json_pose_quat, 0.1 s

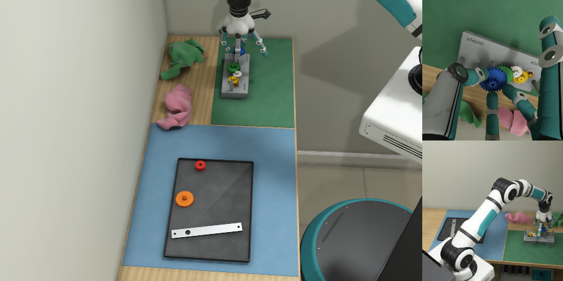R 710 -24 123, 0 1 -100, 3 100 1, 28, tips 0 -23 147, 93 -30 144, 13 19 147, -13 17 147, -99 -33 140. Camera -72 1106 1307, 40 -49 -78, -80 -60 -3
{"arm": {"position": [0.710, -0.024, 0.123], "rotation": [0.000, 0.015, 1.000, 0.003], "gripper": 0.028, "thumb": [0.000, -0.023, 0.147], "index": [0.093, -0.030, 0.144], "middle": [0.013, 0.019, 0.147], "ring": [-0.013, 0.017, 0.147], "little": [-0.099, -0.033, 0.140]}}

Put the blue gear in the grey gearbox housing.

{"arm": {"position": [0.710, -0.024, 0.117], "gripper": 0.014, "thumb": [0.000, -0.011, 0.141], "middle": [0.007, 0.009, 0.142], "ring": [-0.007, 0.010, 0.142]}}
